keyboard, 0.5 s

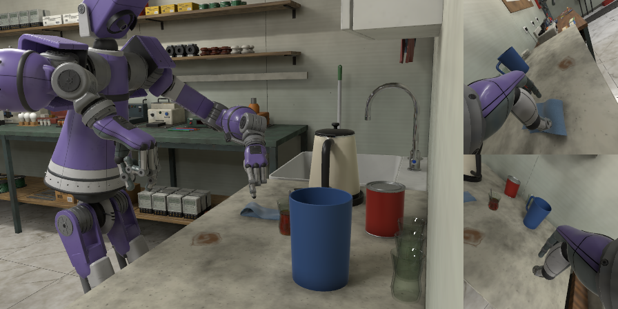R -185 210 789, 0 100 0, 97 0 -22, 11, tips 15 28 124, 15 65 125, 7 43 74, -10 40 66. L 49 350 1185, 1 99 -14, -3 14 99, 35, tips 15 -12 124, 15 -81 126, 7 -44 74, -10 -40 66. Camera 415, -1 20 98, 100 4 0

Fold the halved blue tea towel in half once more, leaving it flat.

L> a4 r1 s1 k1 q19 l1
